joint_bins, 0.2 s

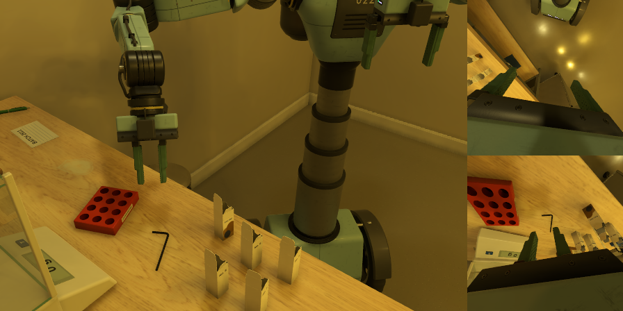R joints 27 83 -32 98 76 -58 15, 462 -526 106, 47 0 -88, 1 100 0, 32. L joints 96 0 -68 78 92 -112 80, 419 -53 307, 0 0 -100, 0 100 0, 110. Torso joints 355. Camera 1117 -444 604, -81 10 -57, 12 99 0

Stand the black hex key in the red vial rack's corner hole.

133 102 126 111 106 136 126 74 128 128 128 128 128 128 128 255 128
